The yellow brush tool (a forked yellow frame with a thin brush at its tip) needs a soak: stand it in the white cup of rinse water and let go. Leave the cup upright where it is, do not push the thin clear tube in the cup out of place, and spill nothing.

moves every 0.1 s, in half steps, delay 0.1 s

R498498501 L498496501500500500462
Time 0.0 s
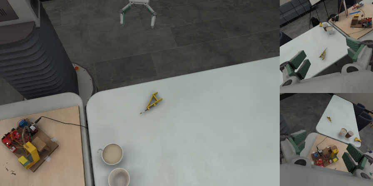C562 R351663328578559520528495404112e235681365 L501661412491559420401501512112e445674524

L503502497502502499500e511504488
L511510488505506495500e525514474
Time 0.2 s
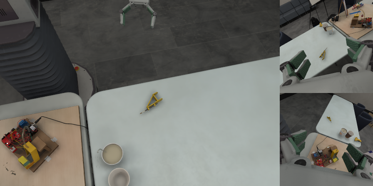C562 R351663328578559520528496404112e235681365 L501661412491559420401501512109e445673524

L525528475510514492500e544522451
L541548463515520489500e560508443
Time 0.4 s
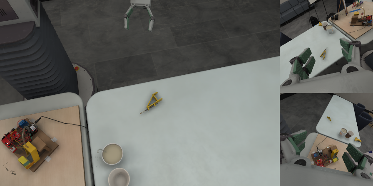C562 R351663328578559520528495404112e235681365 L503663410490561422401503515077e447675521

L550560457518524488500e564484451
L552570458518524488500e560470460
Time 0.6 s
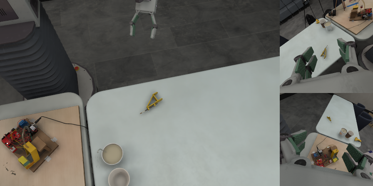C562 R352663328578559520528495404112e235681365 L508669406486566426403505523074e453676515

L549574461516522488500e556466461
L547576463513522489500e552464460
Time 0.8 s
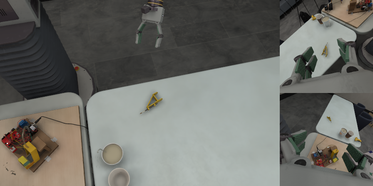C562 R352663328578559520528496404112e235681365 L514677401482571432406507533074e459674511

L544578466513522489500
L544580466513522489500
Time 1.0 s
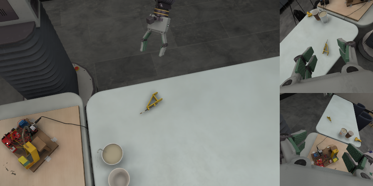C562 R351663328578559520528495404112e235681365 L519686397479575437409509541074e465670507

L541584467515522491500
L541584467513522491500
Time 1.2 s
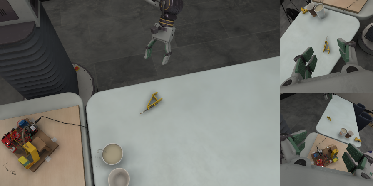C562 R351663328578559520528495404112e235681365 L523695393476579443413509549074e470667502

L537582470512520493500
L530578473512520493500
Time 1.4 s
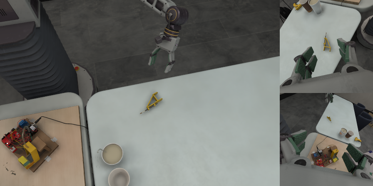C562 R352663328578559520528495404112e235681365 L528704389473582449418509557074e475663496

L524570477510520494500
L517552484508516494500
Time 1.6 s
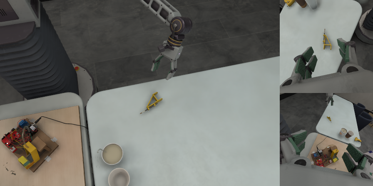C562 R352663328578559520528495404112e235681365 L531713386471585455423507564074e479658489

L511538490505512495500e525448453
L506534491505510497500
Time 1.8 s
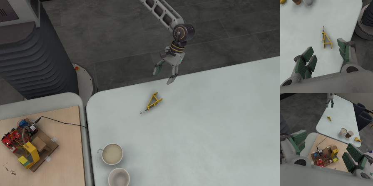C562 R352663328578559520528496404112e235681366 L533718385470586459427506568074e482654483

L504536491505510497500
L508532492505512497500
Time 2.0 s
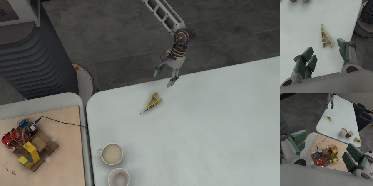C562 R351663328578559520528495404112e235681366 L534722383468587462430505571074e484648478

L505530495505512497500
L503526495505512495500
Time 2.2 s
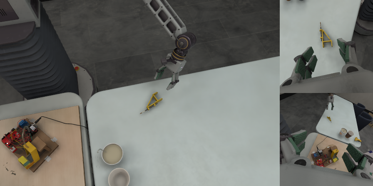C562 R351663328578559520528495404112e235681366 L535726382467588466434504575074e486641471

L497528495507512498500
R497496503 L498528493507512498500
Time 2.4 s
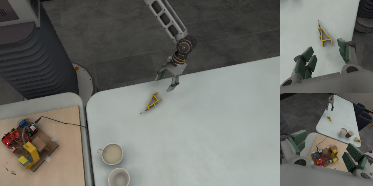C562 R352663328578559520528496404112e235681365 L535730381467589469437504578074e487634463

L493530494506512500500e494490420
L491526496504512499500e492488417
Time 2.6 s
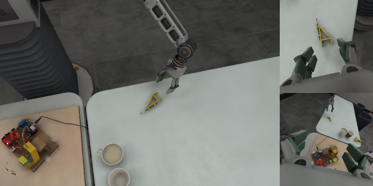C562 R352663328578559520528495404112e235681365 L535733381466590473441502580074e487632455

L495516497503510497500e490486425
L496502499502506499500e491492456
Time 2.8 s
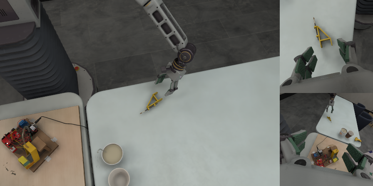C562 R352663328578559520528496404112e235681365 L534737380464590476444500583074e487630447

hold
hold
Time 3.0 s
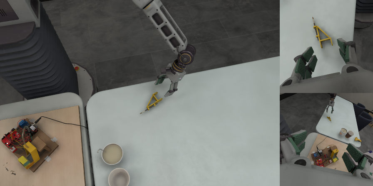C562 R351663328578559520528496404112e235681366 L534737379464591477446500584074e486629442

hold
L498496501
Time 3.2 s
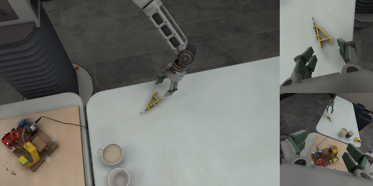C562 R352663328578559520528495404112e235681366 L534737380464591477446500584074e486629442

hold
hold
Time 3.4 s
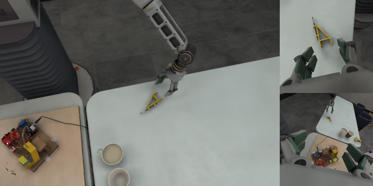C562 R352663328578559520528495404112e235681366 L535737380464590477446500584074e486629442

L497494503
L499492504499500498500
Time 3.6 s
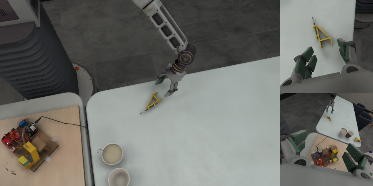C562 R352663328578559520528496404112e235681366 L535737379464591477446500584074e486629442

L500490506
L502488507
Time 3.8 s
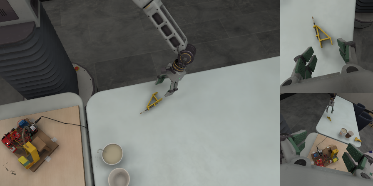C562 R352663328578559520528496404112e235681366 L535737380465591477446500584074e486629442

L506488508501498498500
L508488508
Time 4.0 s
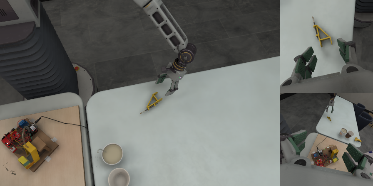C562 R352663328578559520528495404112e235681366 L536736380465591477446501584074e486629443

L508486510501498498500
L507484512
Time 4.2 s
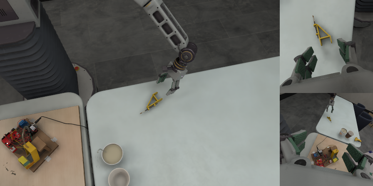C562 R352663328578559520528496404112e235681366 L537735381466591477445501583074e486628444

L509482513501498498500
L511482515501498498500
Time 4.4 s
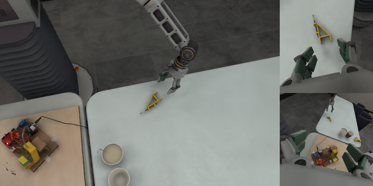C562 R352663328578559520528496404112e235681366 L538734382466591476444501583074e486628445

L512480516499498498500
L512482518499498496500
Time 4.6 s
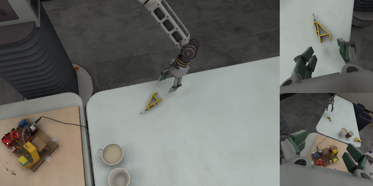C562 R352663328578559520528496404112e235681366 L540733383467591476444501583074e486628446

L514480518
L514480518501496498500
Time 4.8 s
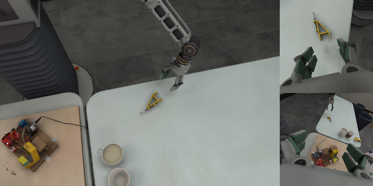C562 R352663328578559520528496404112e235681366 L541731385469592476443503582074e486627447

L515480520501496498500
L515480522501496496500
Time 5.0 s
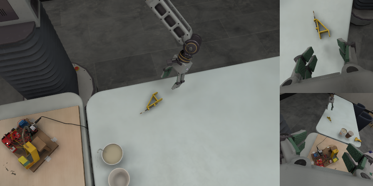C562 R352663328578559520528496404112e235681366 L543730387470592475442503581074e487627449

L514480524499496496500
L514480524499496498500
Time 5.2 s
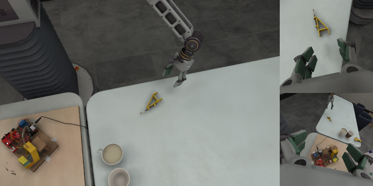C562 R352663328578559520528496404112e235681366 L545728389471592475441503581074e487626451

L514482526501496498500
L512482526501496498500
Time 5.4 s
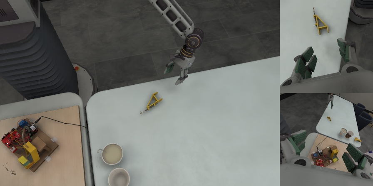C562 R352663328578559520528495404112e235681366 L547726391472593474440504580074e487626453

L511482528501496498500
L511484528501496498500
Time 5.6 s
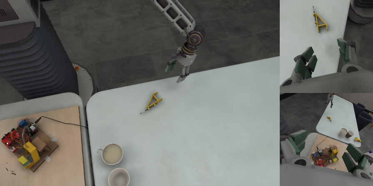C562 R352663328578559520528496404112e235681366 L549725394473593474439504579074e487625455

L511484528501496498500
L509486527501496498500
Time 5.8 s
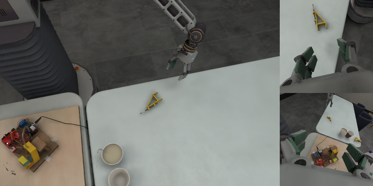C562 R352663328578559520528496404112e235681366 L551724397474593474437505578074e487625457

L507488529500496500500
L507492529500496500500
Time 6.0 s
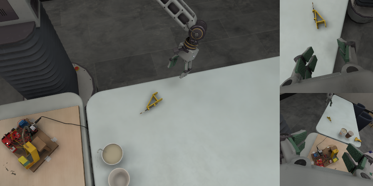C562 R352663328578559520528496404112e235681366 L552723399475593473436505577074e487625458

L505494528500496500500
L503494528500496500500e499508518
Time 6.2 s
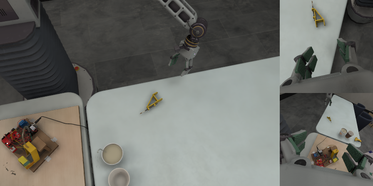C562 R352663328578559520528496404112e235681366 L554723402475593473435505576074e487625460

L501494527500496500500e500512523
L500498525500496500500e501514521
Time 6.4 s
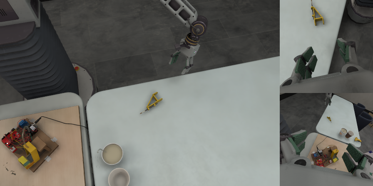C562 R352663328578559520528496404112e235681366 L554723405475593472434505575074e487625462

L498500524500496500500e502512517
L496502522e502516517
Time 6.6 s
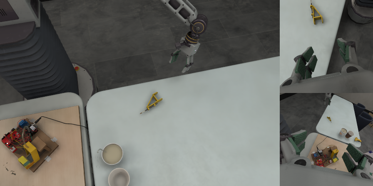C562 R352663328578559520528496404112e235681366 L555723407476593472433505574074e487626464

L495504519499498502500e501518513
L493506519499498502500e501516511
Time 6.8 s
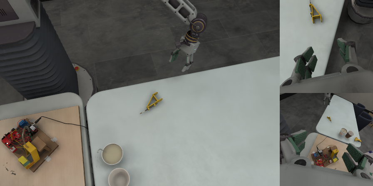C562 R351663328578559520528496404112e235681366 L555724409476593472432505573074e487627466

L492508516499498502500e500520515
L490510514499498502500e499526518
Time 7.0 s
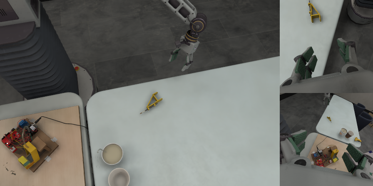C562 R352663328578559520528496404112e235681366 L555725411475593471431504573074e487628467

L489510512499498504500
L488510507
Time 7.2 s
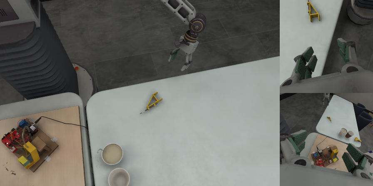C562 R352663328578559520528496404112e235681365 L554727412474592471431504572074e487630469

Re505498497 L488512507499500502500e500522508
L487512503499500502500e499526510
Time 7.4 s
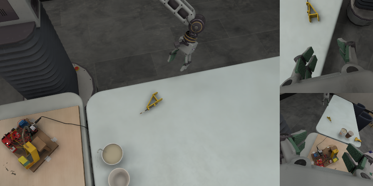C562 R352663328578559520528496404112e235681365 L553729412473592471431503572074e487632469

L484512498499500504500e500528506
L484514498e501524502
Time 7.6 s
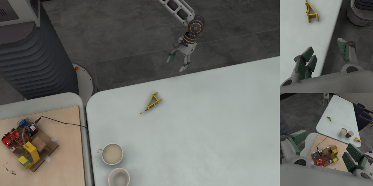C562 R352663328578559520528496404112e235681366 L552730412472591470431502572074e487634471

Re505506497 L483516495501502502500e500526500
Re507500498 L484512492499502504500e500526500
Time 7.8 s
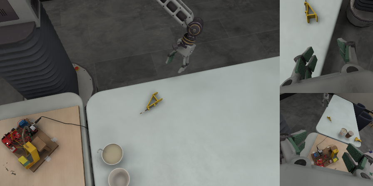C562 R352663328578559520528496404112e235681365 L551733412471591471431501572074e487635471

L482510491499502504500
L482512489
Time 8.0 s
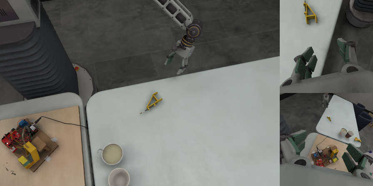C562 R352663328578559520528495404112e235681365 L550734410470591471431501572074e487637471

L481512485499502502500
L482508483499504502500
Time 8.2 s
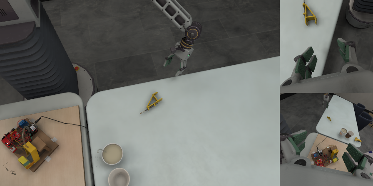C562 R352663328578559520528495404112e235681366 L548736409469590471432500573074e487639471

L482508481499504502500
L482508481499504502500e501522488
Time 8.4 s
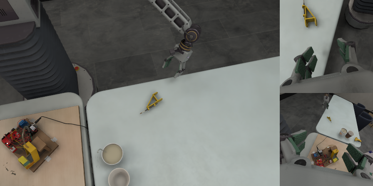C562 R352663328578559520528496404112e235681366 L546737407467590471433499574074e487641470

L481506479499504502500e499516487
L480504472499506502500e498516483
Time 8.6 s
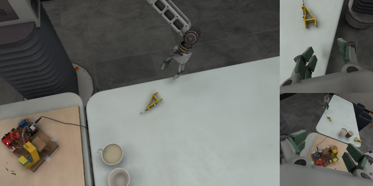C562 R352663328578559520528496404112e235681366 L545738405467590472433499575074e486643470

L477508469499506502500
L478504465500506500500
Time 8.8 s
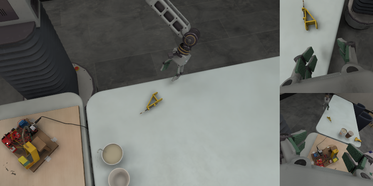C562 R352663328578559520528495404112e235681366 L544739403466590472435499576074e487644469

L481502470500506500500
L485500478500506500500
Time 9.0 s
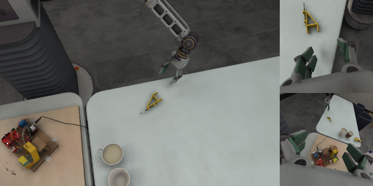C562 R352663328578559520528496404112e235681366 L542740399465590473436498577074e487645467

L486500476
L486498476500504500500e502512478
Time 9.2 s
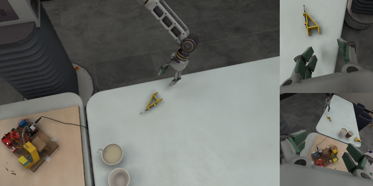C562 R352663328578559520528496404112e235681366 L540741396464590474438498579074e487647466

L486496474500506500500
L488494474
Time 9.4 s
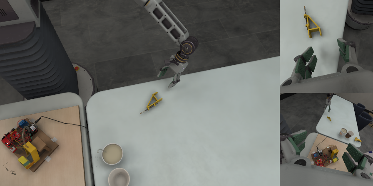C562 R352663328578559520528495404112e235681366 L539741393463590474439498579074e487648465

L488496476501504498500
L487494478499504498500
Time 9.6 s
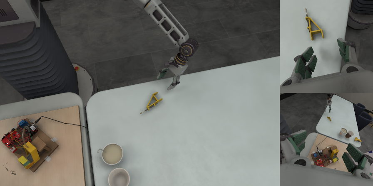C562 R352663328578559520528496404112e235681366 L538741390463590475440498580074e487648463

L489492479498506499500
L490492481e500502477
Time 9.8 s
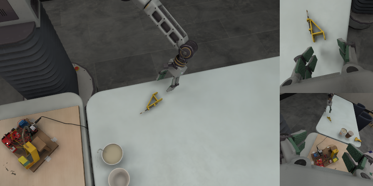C562 R352663328578559520528496404112e235681365 L537741388464590475442499581074e487649462

L490492481501504498500e502502478
L491490479501504498500
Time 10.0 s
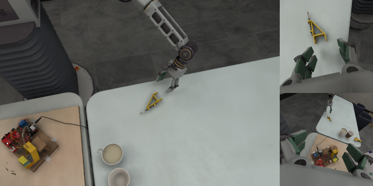C562 R352663328578559520528495404112e235681366 L537740386463590476443499582074e487649461

L490492483501504498500
L491492485
